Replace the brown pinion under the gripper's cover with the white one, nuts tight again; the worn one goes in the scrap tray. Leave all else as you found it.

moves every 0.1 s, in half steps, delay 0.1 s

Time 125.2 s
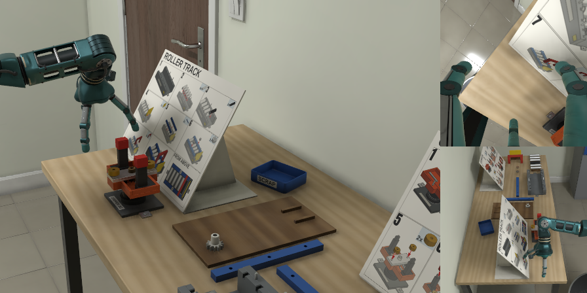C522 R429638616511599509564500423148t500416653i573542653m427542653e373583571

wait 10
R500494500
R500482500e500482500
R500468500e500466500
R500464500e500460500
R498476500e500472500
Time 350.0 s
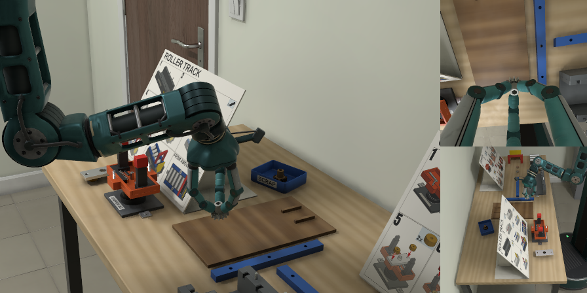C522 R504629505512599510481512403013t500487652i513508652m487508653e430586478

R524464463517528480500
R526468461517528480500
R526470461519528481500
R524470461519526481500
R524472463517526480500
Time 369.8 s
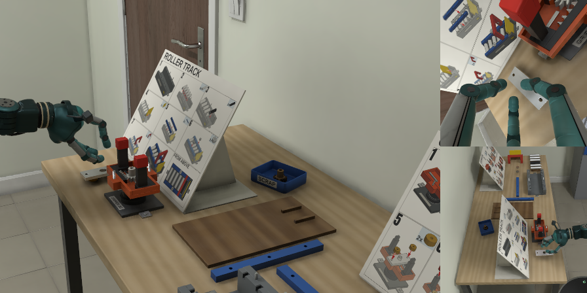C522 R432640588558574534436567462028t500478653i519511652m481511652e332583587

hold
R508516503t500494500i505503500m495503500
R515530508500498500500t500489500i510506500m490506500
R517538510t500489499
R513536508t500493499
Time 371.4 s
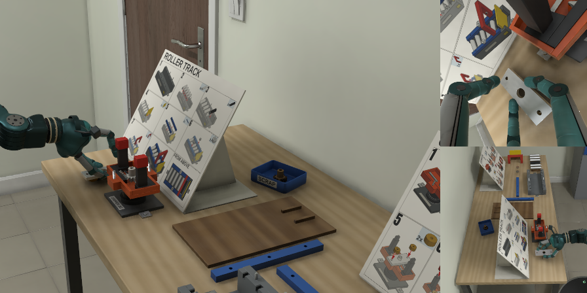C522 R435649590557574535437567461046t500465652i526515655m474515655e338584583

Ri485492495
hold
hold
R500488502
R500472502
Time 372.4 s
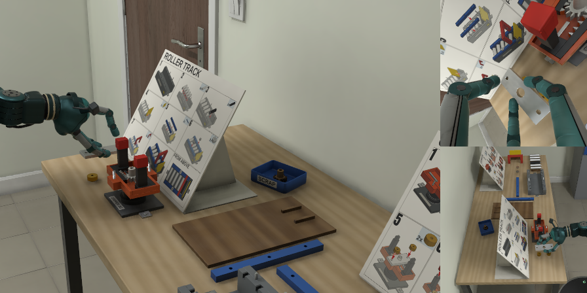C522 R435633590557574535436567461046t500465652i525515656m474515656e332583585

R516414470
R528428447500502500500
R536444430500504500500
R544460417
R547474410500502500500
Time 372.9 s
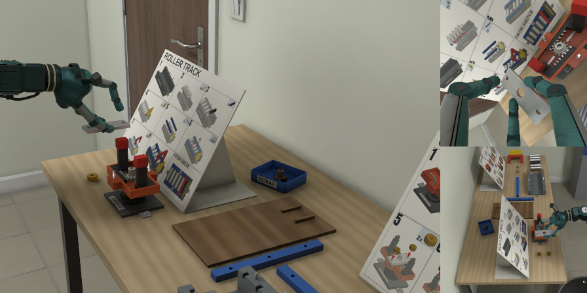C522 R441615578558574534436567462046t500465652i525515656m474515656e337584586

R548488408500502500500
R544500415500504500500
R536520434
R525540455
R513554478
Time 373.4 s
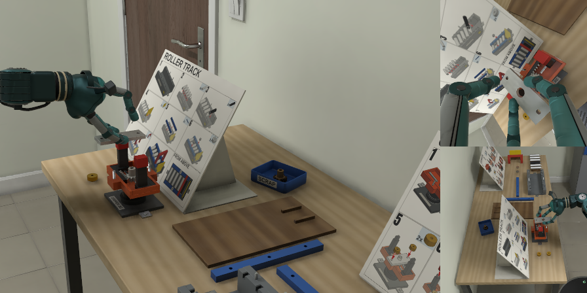C522 R451614559558574533435567464046t500465652i525515656m474515656e355586575

R509556495498502500500
R513548508
R519534511
R519524509
R513520508
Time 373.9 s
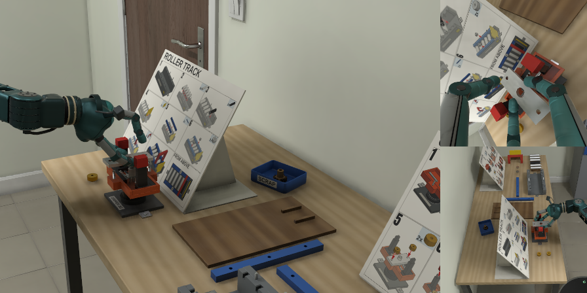C522 R455627558559574532435567464046t500465652i525515656m474515656e358585573

R505512505
R502504502
hold
hold
R498502500504502499500
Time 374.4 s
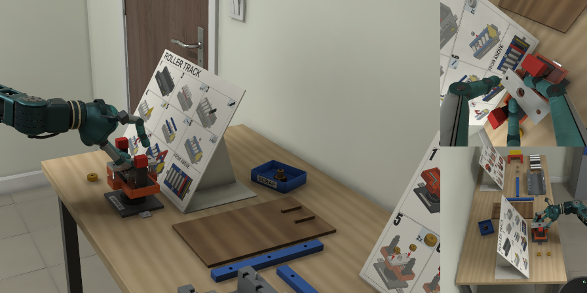C522 R457629558559574532435567464046t500465652i525515656m474515656e359585572

hold
R498506500504500499500
R500506500
R500508500
R500508500
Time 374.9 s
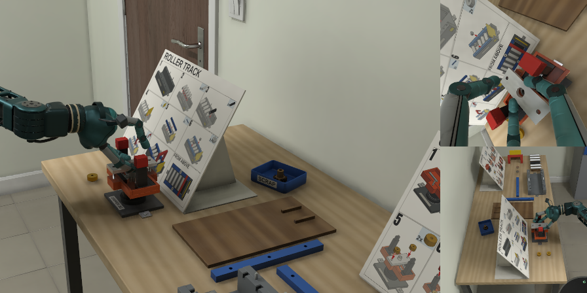C522 R457630558560573534436569466046t500465652i525515656m474515656e360585572

hold
hold
hold
R498500498
hold
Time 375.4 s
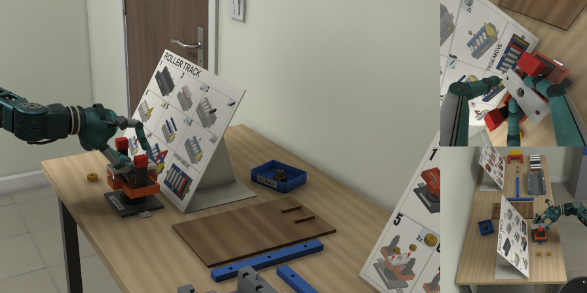C522 R457631558560573534436569466046t500465652i525515656m474515656e360585572

hold
R500498500
R502498500
hold
hold
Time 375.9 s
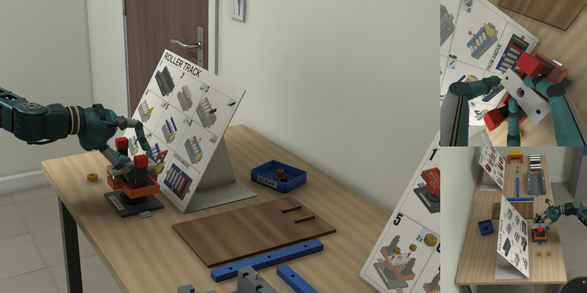C522 R457631558560573534436569466046t500465652i525515656m474515656e360585572

R500500502
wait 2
R498498502
hold
R498500500
R498500498
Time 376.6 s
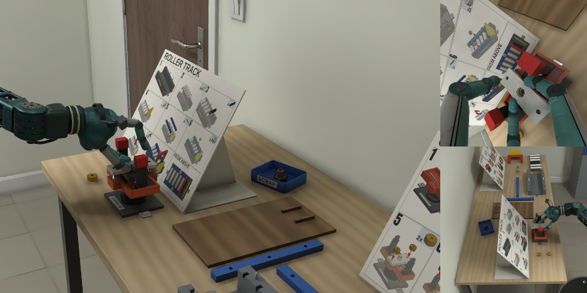C522 R456631558560573534436569466046t500465652i525515656m474515656e360585572

hold
R500498500
hold
R502500500
hold
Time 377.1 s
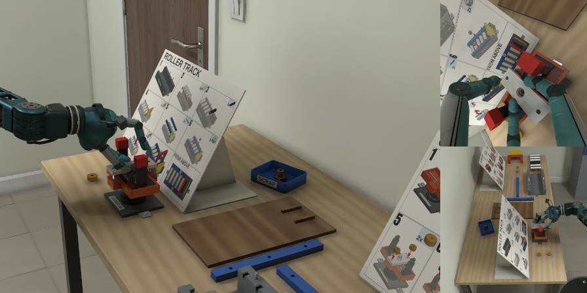C522 R456631558560573534436569466046t500465652i525515656m474515656e360585572

hold
R500510500
R498518500
R498520500
R500516500
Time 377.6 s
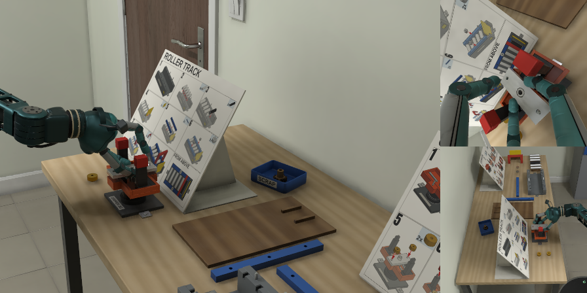C522 R456633558560573534436569466046t500465652i525515656m474515656e360585571

hold
hold
hold
Ri493496498m508496498
Ri499500500m501500500
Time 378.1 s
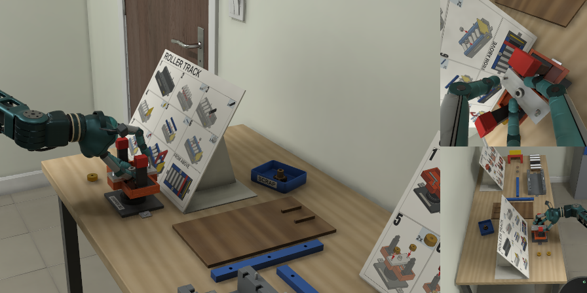C522 R457635558560573534436569466046t500465652i525515656m474515656e361585571

Rt500499500i501500500m499500500
Rt500498500i501501500m499501500
R500502500t500497500i502501499m499501499
Rt500496500i502501499m498501499
Rt500495500i506503498m495503498
Rt500498500i505503497m495503497
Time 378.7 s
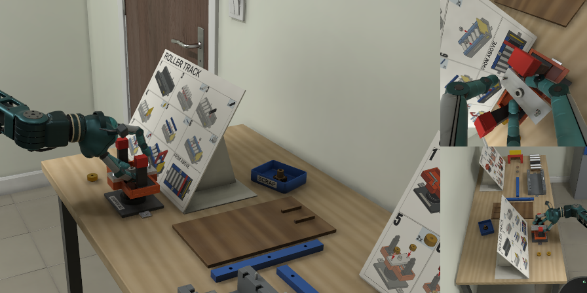C522 R457635558560573534436569466053t500461653i528516655m471517656e361585571

Rt500501500i503502498m498501498
Rt500503500i500500499
Rt500504500m502499499
R500498500t500504500i498499499
R500484500t500503500
R496470499
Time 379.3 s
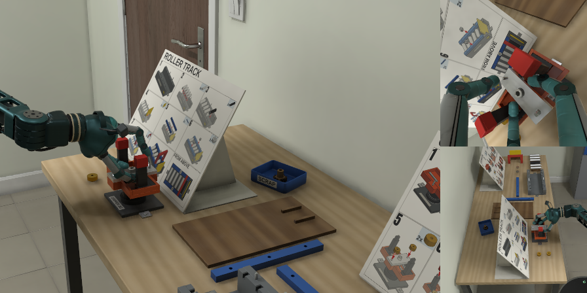C522 R457635558560573534436569466055t500464652i531518653m469518653e361585571

R487454494
R479440489500500502500
R481426491495498507500
R488422500490494513500
R483440518485490518500
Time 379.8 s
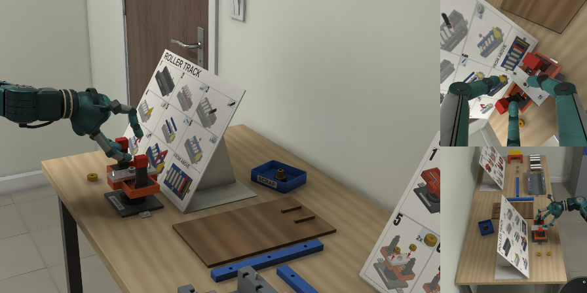C522 R453620557557576532434566464053t500465652i530517652m469518653e357586573

R473472534482488524500
R460506551480486525500
R451528560480486525500
R446542565480486525500
R446548565480486527500
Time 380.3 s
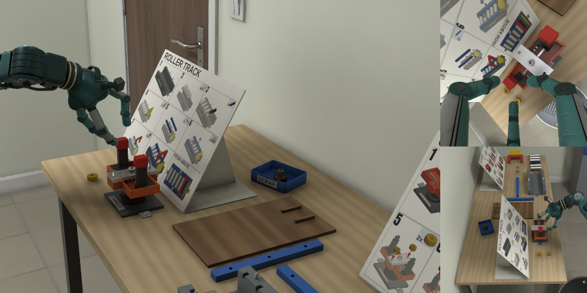C522 R443619567537590524427544447053t500465652i530517652m469518653e354586576

R448550565480486527500
R451552562480486525500
R453556558480488525500
R458560551480488525500
R473566534482488524500
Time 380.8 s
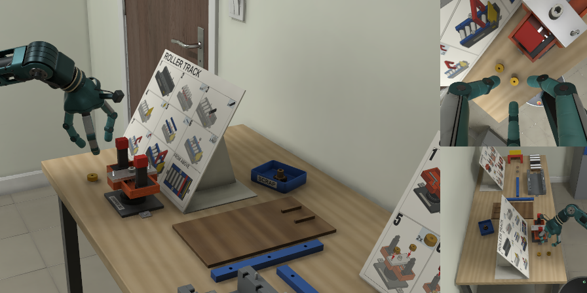C522 R430633583512599509427515433053t500465652i530517652m469518653e346586579

R490568517485490520500
R499558506490494513500
R500540502
R500520500
hold
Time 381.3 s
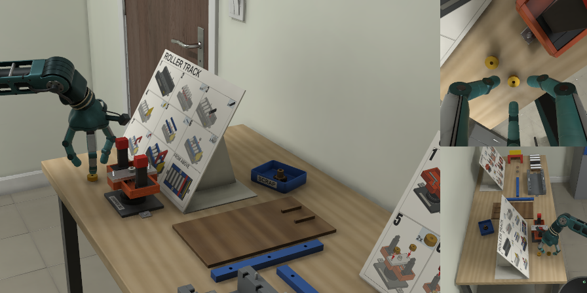C522 R427647586500600500430499428053t500465652i530517652m469518653e349586578

hold
hold
R500510500t500503500i498499500m503498500
R500522500t500505500i496498500m505497500
R500528500t500505500
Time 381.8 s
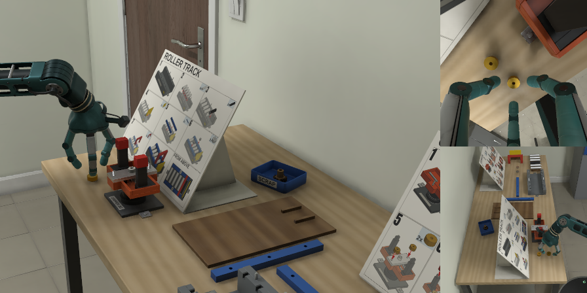C522 R427648586500600500430500428051t500467652i529517652m471517653e349586578

R500528500t500505500i496498500m505497500
R500524500t500504500i496498500m504498500
R498518500t500501500i499500500m501499500
R500510500t500507498i491495497m509495497
Rt500501500i499499500m501499500
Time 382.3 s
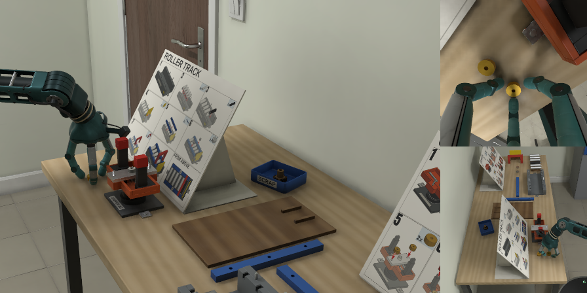C522 R427654586500600500430500428038t500473652i524514652m477514653e350586578

Rt500504499i495497499m506497498
Rt500498501i502501502m497502501
Rt500501501i500500501m501500501
Rt500503501i498499501m502499501
Rt500505500i496498500
Rt500505500i496498500m504498500
Rt500505500i496497500m504498500
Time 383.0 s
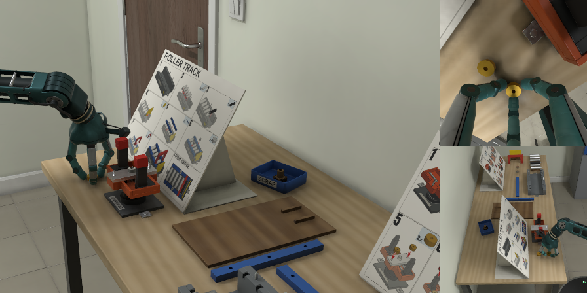C522 R427655586500600500430500428027t500479653i519511652m482511652e350586578

Rt500505500i496498500m504498500
Rt500503499i497498499m503498499
Rt500507496i491495495m509495495
Rt500512493i485492491m515491491
Rt500511494i486492492m514492492
Ri487493493
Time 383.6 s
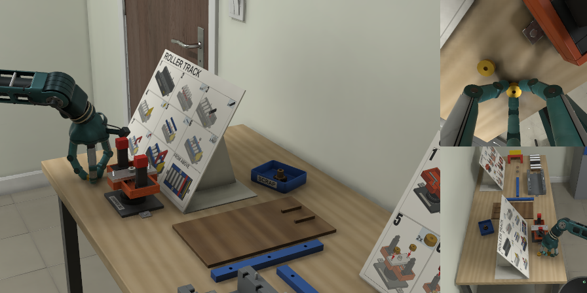C522 R427655586500600500430500428020t500482652i516509652m484509652e350586578

R500496500
R500482500t500510496
R500462500
R500438500
R500418500
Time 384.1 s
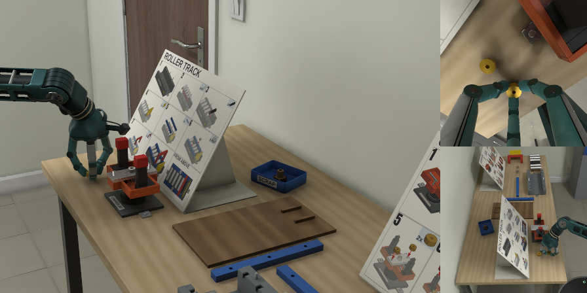C522 R427651586500600500430500428019t500482652i516509652m484509652e349586578

R502408500t500511495i487493493m515491492
R504406499500498500500t500512494i485492492m516490490
R513406494500494502500
R526410486500490502500
R551426471500480502500i485492492m516491491
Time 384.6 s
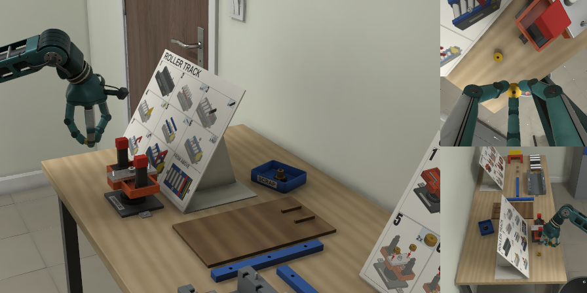C522 R428628585501600500432500427019t500483652i516509652m484509652e351586578

R571446458500472502500
R584468449500466500500
R591486446500464500500
R586498448500464500500
R582502451500462500500
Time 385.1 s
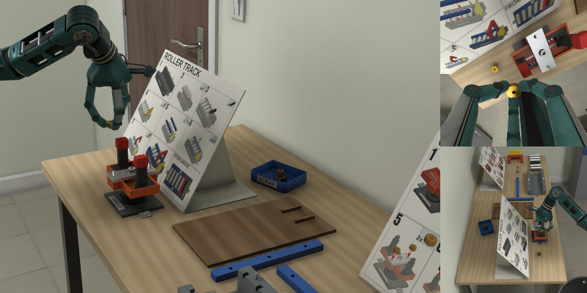C522 R445616575500600500451500413019t500483652i516509652m484509652e376582572

R568506459500462500500
R557510468500464500500
R542516476500464500500
R531520482500464498500
R518524488500462498500
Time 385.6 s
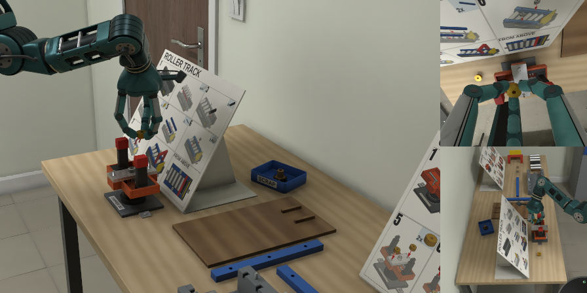C522 R462619565499600500482500402019t500483652i516509652m484509652e396572565

R509526493500462500500
R504528499500464500500
R502528500500464500500
R500526500500468500500
R500524500500472500500
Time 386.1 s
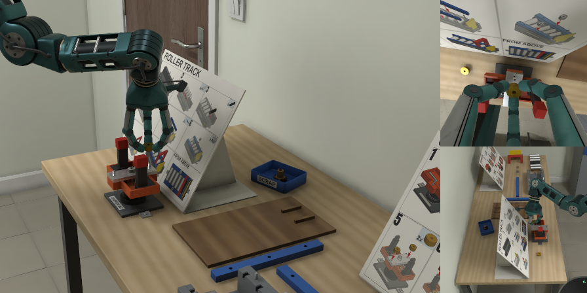C522 R465626563500600500515500401019t500483652i516509652m484509652e404567563

R500524500500480500500
R498524500
R498514500500496500500
hold
hold
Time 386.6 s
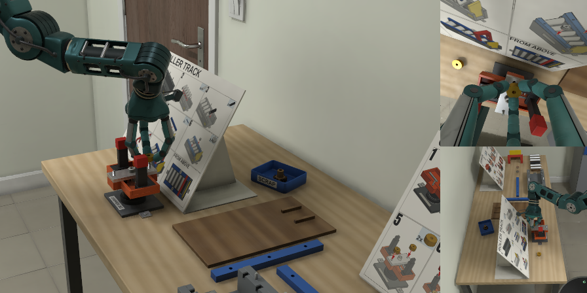C522 R464631563500600500530501405019t500483652i516509652m484509652e407564563

R500500502i485493492m516490491
Ri485493492m516490491
R500504500i485493492m516490491
R502508500i485493492m516490491
R502510500i485493492m516490491
R500510500i485493492m516490491
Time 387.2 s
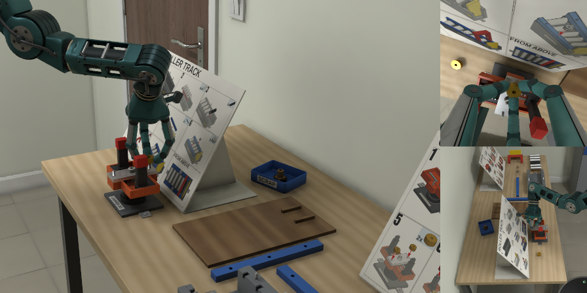C522 R465633563500600500530501405019t500483652i516509652m484509652e407564563

R500510500i485493492m516490491
R500510500500506500500i485493492m516490491
R500506500498536500500i485493492m516490491
R500504500498568500500i485493492m516490491
R500500502500586498500i485493493m516490491
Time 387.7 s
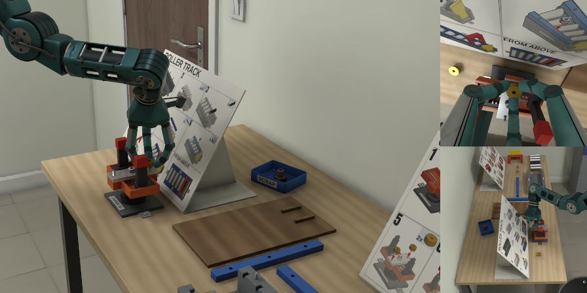C522 R465635563499600500515500401019t500483652i516509652m484509652e406565563

R498500502500590498500i485493493m516490491
R498500502500588498500i485493492m516490491
R500502502500582500500i484493492m516490491
R500500502502554500500i484493492m516490491
R498500502500524498500i484493492m516490491
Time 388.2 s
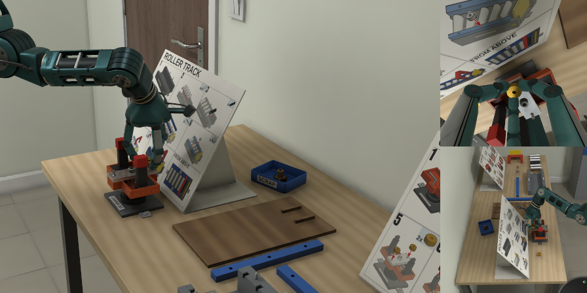C522 R465635563499600500444500417019t500483652i516509652m484509652e392575566

Ri484493492m516490491
R498500502500500500500i484493492m516490491
Rt500508496i488495494m513492493
R498500500t500503499i496498498m504497498
R498500500500498500500t500499500i501500500m499500500
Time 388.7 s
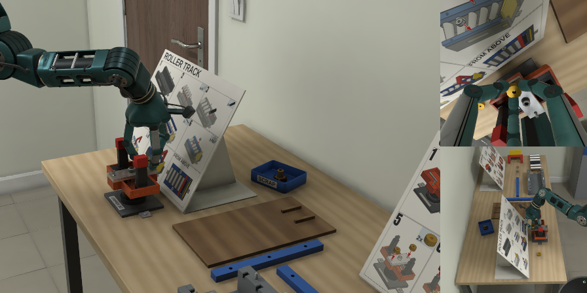C522 R465635563500600500440500420020t500483652i516509652m484509652e391576567

Rt500499500m499501500
R500500500500490500500t500499500i501501500m499501500
R500500498500452500500t500498500i502501500m498501500
R500500498498412500500t500496500i503502500m497502500
R500498498500390500500t500497499
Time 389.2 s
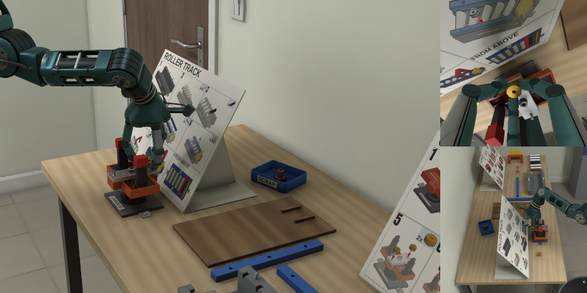C522 R465635563500600500459500409026t500479652i519511652m482510652e393575566

R502498500500386502500
R502498500500386500500t500499500
R502498502500394500500t500499501m499501500
R499498504502430502500t500499501
hold
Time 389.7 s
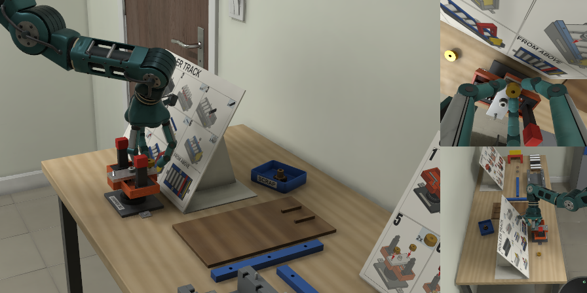C522 R465635563501600500551500414031t500476652i521512652m479512652e410561563

Rt500499500
R498500500500500500500
hold
R500500500
Rt500503500i498499500m502499500
Rt500505500i496498500m504498500
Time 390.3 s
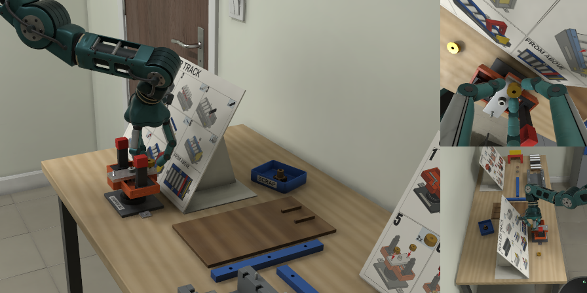C522 R465634563500600500556500417032t500475652i521512652m479512652e413558563

Rt500505500
Rt500505500i496498500m504498500
Rt500505500i496498500m504498500
Rt500503500i496497500m499500500
R500500500t500504498i494497497m506497497
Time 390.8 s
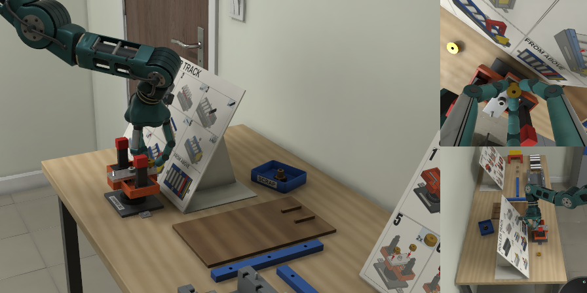C522 R465634563500600500556500417022t500482653i517510653m482510653e413558563

Rt500509495i488493493m513493493
R500500500500508500500
R500500500500546500500
R500500498498588500500
R500500500498612498500i490494495
R500500500500616498500t500510496i488493494m512493494
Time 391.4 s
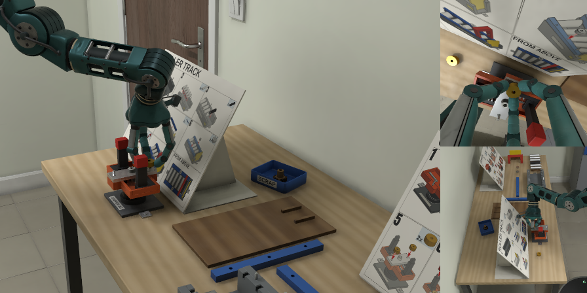C522 R465635563499600500528500404020t500482652i515509652m483510652e408564563

R500500500500616498500t500511495i487492493m514492493
R500500500500608500500t500512494i485491491m516491492
R500498500500570498500
R500498500500528498500
hold
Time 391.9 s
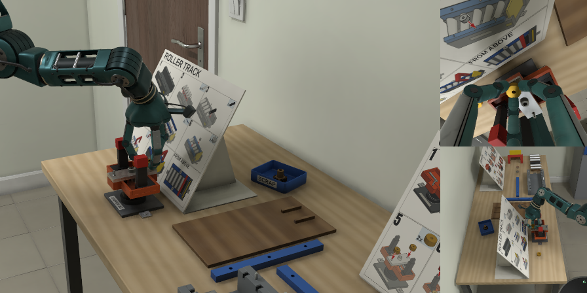C522 R465635563500600500442500419020t500483652i516509652m484509652e391575567

R500498500500500500500
hold
Rt500509496i488493494m512493494
Rt500503499i496498498m504498498
R500500500500498500500t500499500i501500500m499500500
Rt500499500
R500500500500490500500t500498500i501501500m499501500
R500500500500452500500t500498500i502501500m498501500
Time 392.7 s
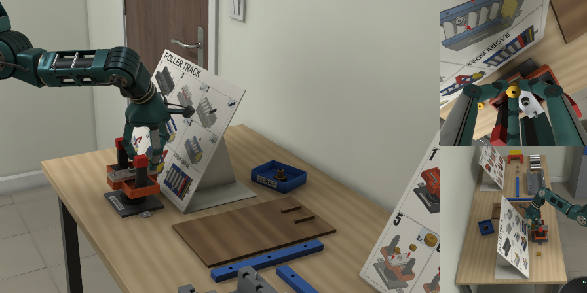C522 R465634563500600500441500419023t500481652i517510652m482510652e391576567

R500500500500412500500t500497500i503502500m497502500
R500500500500392500500m498501500
R500500500500388502500t500498500
R500500500500386502500t500498500i501501500
R500498500502392502500m499500500
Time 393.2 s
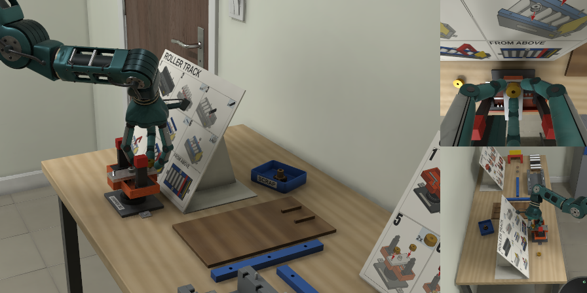C522 R465635563501600499507499400030t500477652i520512653m479512652e403568563

R500498502502430500500
R500498502500472500500t500499500
hold
hold
Rt500503500i497499500m502499500
